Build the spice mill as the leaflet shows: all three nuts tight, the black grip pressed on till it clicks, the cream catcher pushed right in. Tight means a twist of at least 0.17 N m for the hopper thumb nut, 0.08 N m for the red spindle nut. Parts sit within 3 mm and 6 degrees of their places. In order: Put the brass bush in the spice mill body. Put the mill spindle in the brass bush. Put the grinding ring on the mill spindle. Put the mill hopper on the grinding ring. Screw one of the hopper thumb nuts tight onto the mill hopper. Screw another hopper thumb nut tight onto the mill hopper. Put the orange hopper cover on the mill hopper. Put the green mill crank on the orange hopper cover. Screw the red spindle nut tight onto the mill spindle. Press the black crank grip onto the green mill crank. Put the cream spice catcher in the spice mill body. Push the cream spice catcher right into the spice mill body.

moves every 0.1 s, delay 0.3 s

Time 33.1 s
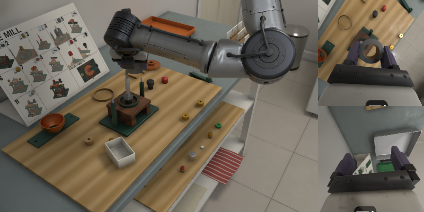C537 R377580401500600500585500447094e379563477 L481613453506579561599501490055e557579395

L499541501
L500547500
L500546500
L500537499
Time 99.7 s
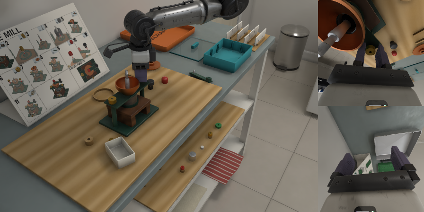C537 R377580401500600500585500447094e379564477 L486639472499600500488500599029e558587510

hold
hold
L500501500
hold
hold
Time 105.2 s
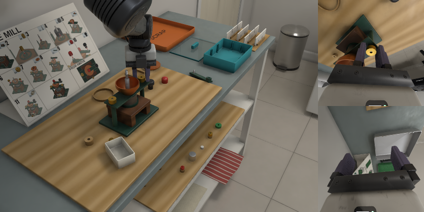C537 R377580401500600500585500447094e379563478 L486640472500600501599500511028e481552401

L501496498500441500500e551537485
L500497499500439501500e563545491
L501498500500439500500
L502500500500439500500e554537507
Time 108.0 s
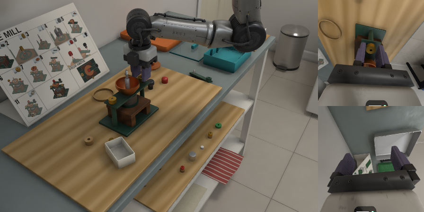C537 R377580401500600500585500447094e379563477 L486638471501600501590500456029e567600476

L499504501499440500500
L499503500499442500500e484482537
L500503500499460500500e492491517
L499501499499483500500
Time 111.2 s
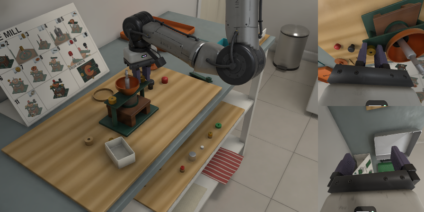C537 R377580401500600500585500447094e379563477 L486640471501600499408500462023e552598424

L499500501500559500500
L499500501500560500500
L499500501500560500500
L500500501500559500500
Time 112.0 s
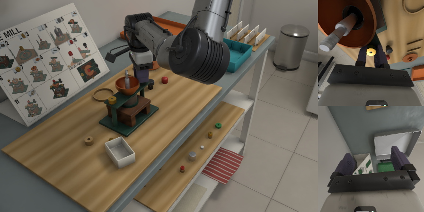C537 R377580401500600500585500447094e379563477 L486640472499600499478500598022e522581400

L500500500500560500500
L500500500500560500500
L499500500500557500500e455467512
L499500500500540500500
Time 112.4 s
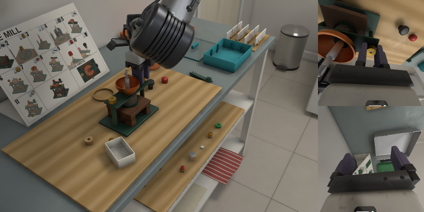C537 R377580401500600500585500447094e379563477 L486640472499600501569500572022e497564396

L499499500499517500500
hold
hold
L499499500500500500515
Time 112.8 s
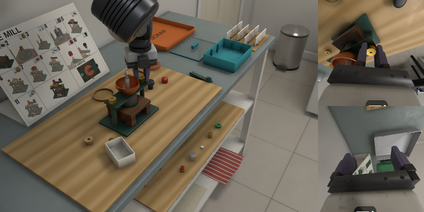C537 R377580401500600500585500447094e379564477 L486640472500600501597500524022e485555399

L499499500500500500506
hold
hold
L497500498500490501500
L497498498500468501500
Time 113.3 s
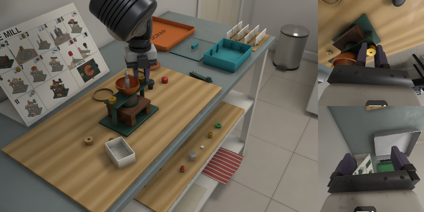C537 R377580401500600500585500447094e379563477 L486640472500600501597500523026e484554400

L500496498500448500500e547533485
L501496497500439500500e565545488
L501497499500439500500e563544497
L500499500500439500500
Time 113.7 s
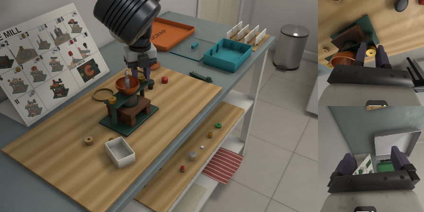C537 R377580402500600500585500447094e379563477 L486640472499600501587500550028e493561397

L500500500499439500500
L501500499499439500500
L500500500500440500500
L500501500500441500500
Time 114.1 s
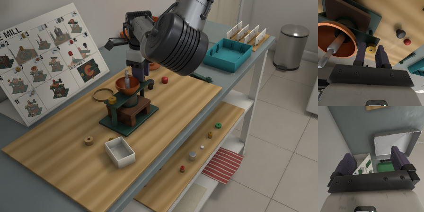C537 R377580401500600500585500447094e379563478 L486638472499600501527500596028e512574396

L500501500500441500500
L500500501499441500500
L500500500499440500500
L500500500499440501500
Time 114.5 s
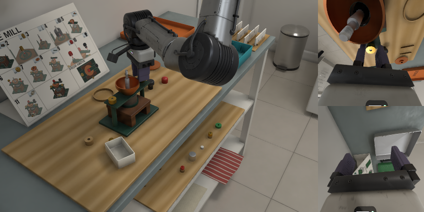C537 R377580401500600500585500447094e379563477 L486638471500600500443500582028e530585403

L501501500500440501500
L501500501500440500500
L500500501500440500500
L499500501499440500500e523511538
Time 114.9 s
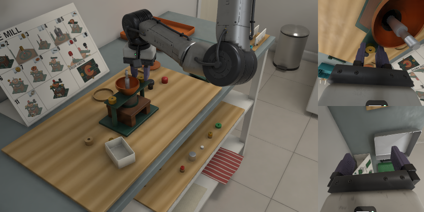C537 R377580401500600500585500447094e379563477 L486638471500600499400500497028e548596419

L500500500499440500500
L499500500500440500500
L500500501500441500500
L500500501499442500500
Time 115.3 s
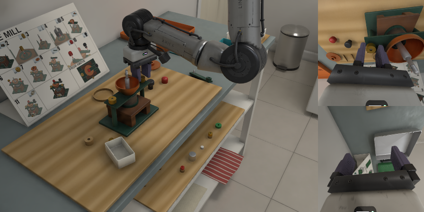C537 R377580401500600500585500447094e379563477 L486639472501600500439501421028e558601435

L500500501499444500500e514500554
L499500500500443500500
L499500501500441500500
L499500500499440500500
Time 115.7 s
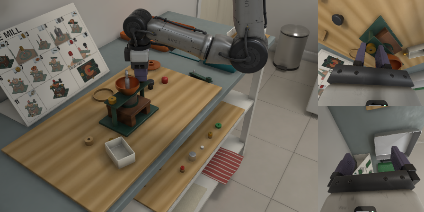C537 R377580401500600500585500447094e379563477 L486639472501600501509501400028e564602450

L499500501499440500500
L499499501499440500500e496487556
L499499500499440501500
L499501500499440501500
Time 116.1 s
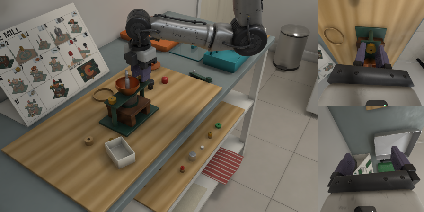C537 R377580401500600500585500447094e379563477 L486639472501600502581500442028e567600474

L499503500499439500500e482478553
L498504500499440500500e481480543
L498503500499444500500e487486526
L499502500499464500500e495494509
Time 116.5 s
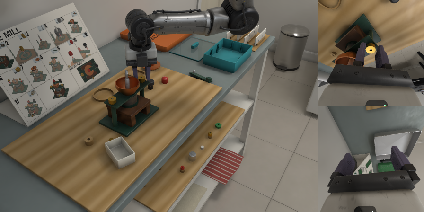C537 R377580401500600500585500447094e379563477 L486639472500600501597500526028e564593498

hold
hold
hold
L500499500500500500486
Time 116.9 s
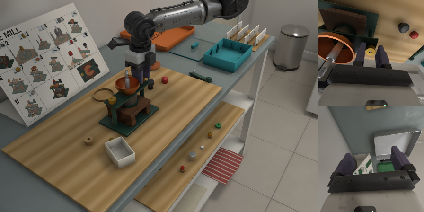C537 R377580401500600500585500447094e379563478 L486641472500600500552500585028e558587510

hold
hold
hold
hold
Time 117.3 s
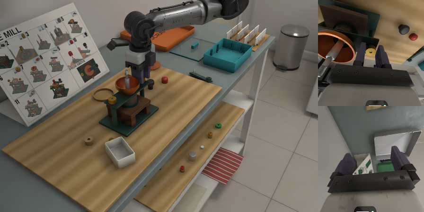C537 R377580401500600500585500447094e379563478 L486640472500600500552500586028e558587510

hold
L500500500500504500500
L500500500501524501500
L499500500501546501500e519520460
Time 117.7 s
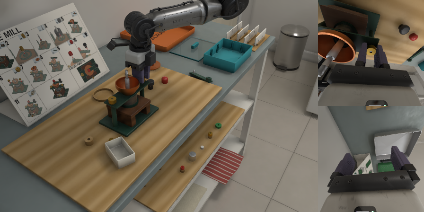C537 R377580401500600500585500447094e379563478 L486640472499600500552500586023e558587510

L499500500500558500500
L499501500500560500500e516522444
L499501500500559500500
L499501500500559500500
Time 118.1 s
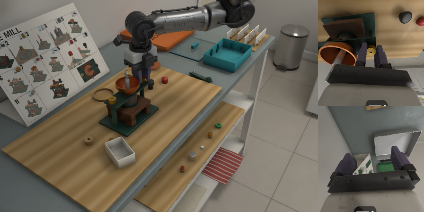C537 R377580401500600500585500447094e379563478 L486640472499600501584500555022e562591502

L499501500500560500500e503512443
L499501500500560500500
L499501500500560500500
L499501500500560500500e492504445
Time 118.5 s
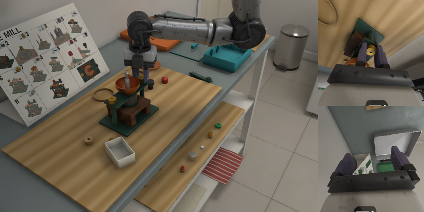C537 R377580401500600500585500447094e379563477 L486640472500600501596500472022e567599480

L499501500500560500500
L499501500500560500500
L499501500500560500500
L499500500500560500500
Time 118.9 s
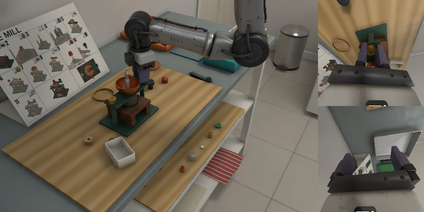C537 R377580401500600500585500447094e379563477 L486640472501600500541500409022e566602456

L499500500501560500500
L499501500500559500500e474490456
L499500500500559500500
L499500500500560500500
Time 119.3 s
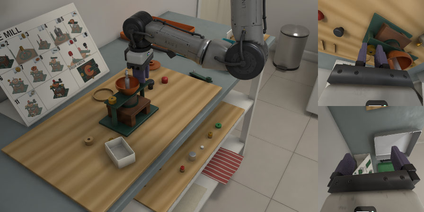C537 R377580401500600500585500447094e379563477 L486640472501600500456500410022e559601437

L499500500500560500500
L499500500500560500500
L499500500500560500500
L499500500500560500500
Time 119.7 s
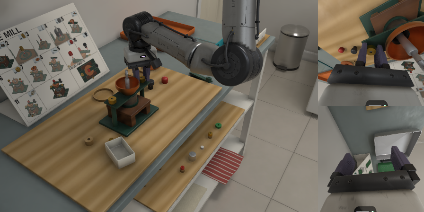C537 R377580401500600500585500447094e379563477 L486640472500600499401500486022e545594416

L499500500500559500500
L499500500500560500500
L499500500500560500500
L499500500500559500500
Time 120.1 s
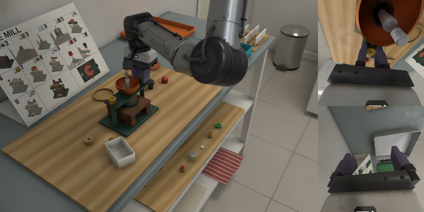C537 R377580401500600500585500447094e379563477 L486641472500600499418500558022e534588406

L499500500500560500500
L499500500500557500500
L499500500500537500500
hold
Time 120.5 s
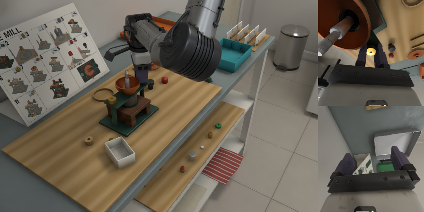C537 R377580401500600500585500447094e379563477 L486641472499600500490500600022e517578398

hold
hold
L500500500500501500515
L500500500500501500509
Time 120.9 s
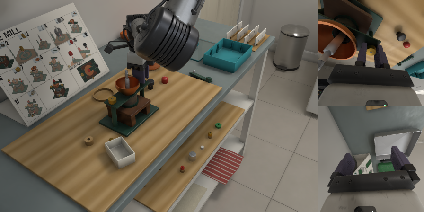C537 R377580401500600500585500447094e379563477 L486641472499600500532500595023e505570396

hold
hold
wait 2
L499495500e504502499
L500487501e511505498
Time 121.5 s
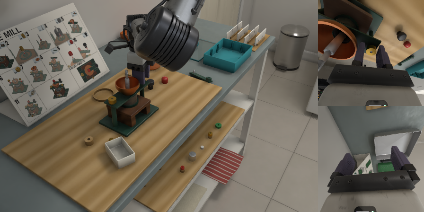C537 R377580401500600500585500447094e379563477 L486641472500600500533500595032e505569396

L501484506500496500500e512510502
L501486515500491500500e506514511
L502493529500483500500
L503499542500475500500
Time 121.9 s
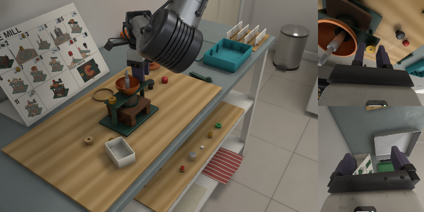C537 R377580401500600500585500447094e379563477 L486637472500600500532500595032e507570395

L505505549500469500500
L505508549499466500500
L504509546499465500500
L504510544500464500500
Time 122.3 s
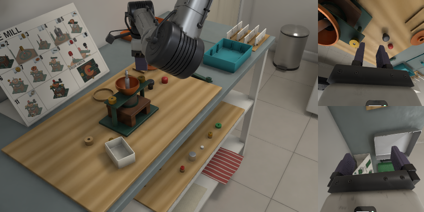C537 R377580401500600500585500447094e379563477 L487635485500600500504500600032e509580404

L504512543500464500500
L504513542500465500500
L504513542500465501500
L504515542500464501500
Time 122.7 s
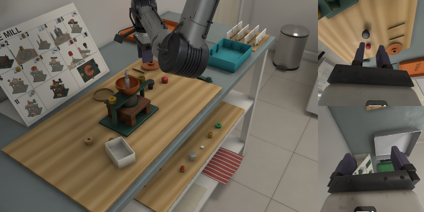C537 R377580401500600500585500447094e379563477 L489640507500600499448501586032e518597431

L504517544501465500500
L504519546501465500500
L504522543500468500500
L504524536500474501500
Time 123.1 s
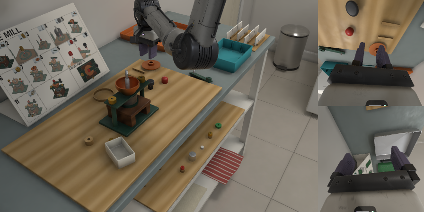C537 R377580401500600500585500447094e379563477 L490645522500600499416500554032e526602447

L502523525500482501500
L501522512500491501500
L500516503500496500500
L499508499
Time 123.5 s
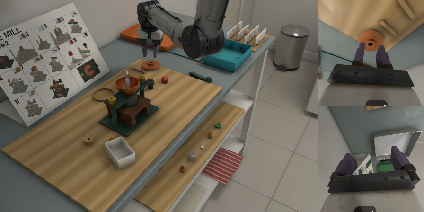C537 R377580401500600500585500447094e379563477 L492655539500600500401500514032e533603468

hold
hold
hold
hold
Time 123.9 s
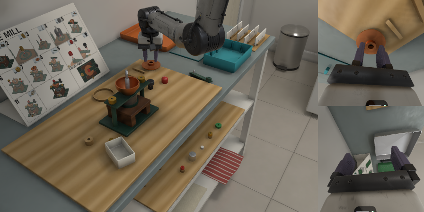C537 R377580401500600500585500447094e379563477 L492660541501600500400501508032e534603473

L500500500500500500514
hold
hold
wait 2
L501505500
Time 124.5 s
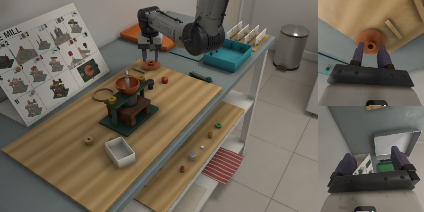C537 R377580401500600500585500447094e379563477 L492660541500600500400500508046e534603472

L501510499501501501500
L501512499
L501511499
hold
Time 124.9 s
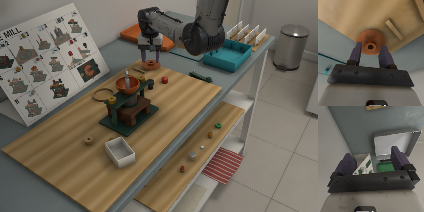C537 R377580401500600500585500447094e379563477 L492662541500600500400500508046e534603473

L500502501
hold
hold
L500500500500500500474
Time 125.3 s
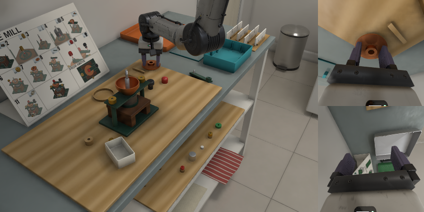C537 R377580401500600500585500447094e379563477 L492665541500600501400500509046e534603472

hold
hold
hold
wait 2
L500499500
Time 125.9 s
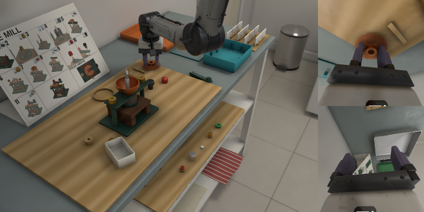C537 R377580401500600500585500447094e379563477 L492665541500600501400500509028e534603473

L500492500
L500484500500500500490
L500481500
L500482499
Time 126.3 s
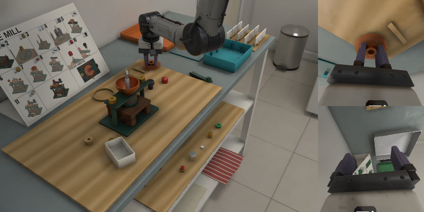C537 R377580401500600500585500447094e379563477 L492665541500600501400500509027e534603473

L500489499
L500496500
hold
hold
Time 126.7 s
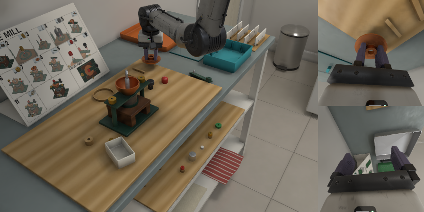C537 R377580401500600500585500447094e379563477 L492657541499600501400499509027e535603472

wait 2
L499492495500501500500
L497483488500502500500
L495476477500504500500
L494473467499505500500
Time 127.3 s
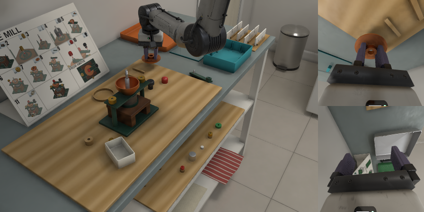C537 R377580401500600500585500447094e379563477 L492657541500600501400500509027e535603472

L492471460499506500500
L492472457500507499500
L491473456500508499500
L491474455500509500500
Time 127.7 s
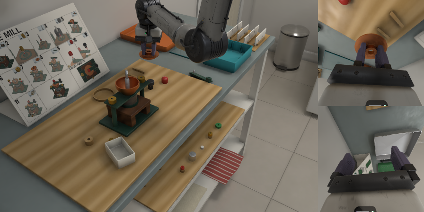C537 R377580401500600500585500447094e379563477 L490645528499600500401499516027e535604460

L491475454500509500500
L491476454499509500500
L490477454499509500500
L490477454500510500500
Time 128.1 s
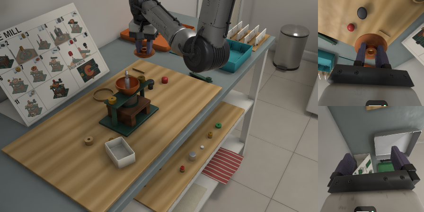C537 R377580401500600500585500447094e379563477 L486635511500600501404499527027e533603447

L491478453500510500500
L491478453499509500500e493483457
L490479453499508500500e485474449
L490481452500508500500e478462439
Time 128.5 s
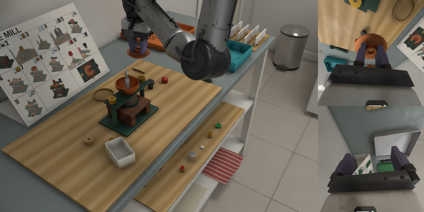C537 R377580401500600500585500447094e379563477 L483625492499600501408499540027e531600430

L490483451500507499500e479455438
L491486454500506499500e492460450
L493493464500504500500e504473467
L495500473500503500500
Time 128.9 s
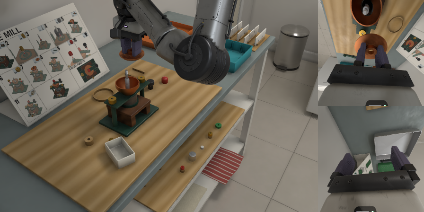C537 R377580401500600500585500447094e379564477 L478616469500600500415500552027e523584402

L497508485
L498513494500501500500
L500510500
hold
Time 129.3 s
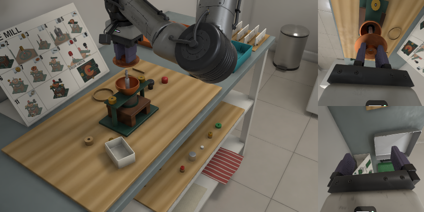C537 R377580401500600500585500447094e379564477 L476614457500600500417500556027e525576393

L500500500
hold
L500501500
L500506500
L501513500
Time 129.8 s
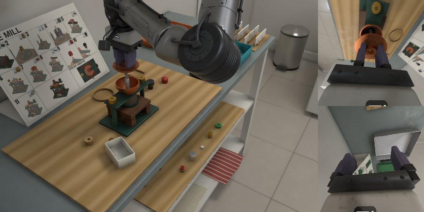C537 R377580401500600500585500447094e379563477 L476618457500600500417500556027e526576392

L501516500
L501516500
L500516500
L500515500
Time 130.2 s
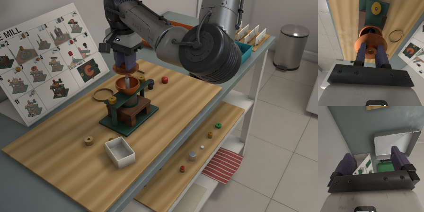C537 R377580401500600500585500447094e379563477 L476621457500600500417500556027e528577393

L500511500
L500508500
L500506500
L500505500
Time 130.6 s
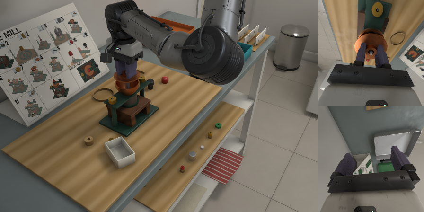C537 R377580401500600500585500447094e379563477 L476628457500600500417500556027e529578394

hold
hold
hold
hold
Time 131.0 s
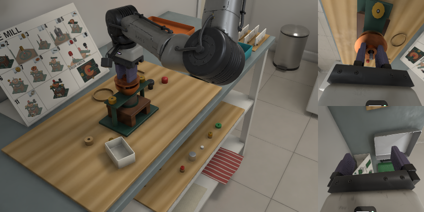C537 R377580401500600500585500447094e379563477 L476630457500600500417500556027e529579395

L499500501
L499502501
L500504500
L501506500
L500506500
L500504500
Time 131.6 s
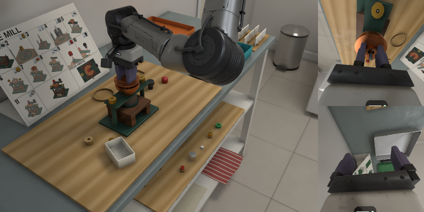C537 R377580401500600500585500447094e379563477 L476631457500600500417500556027e529579395

hold
hold
L500501500500500500515
hold
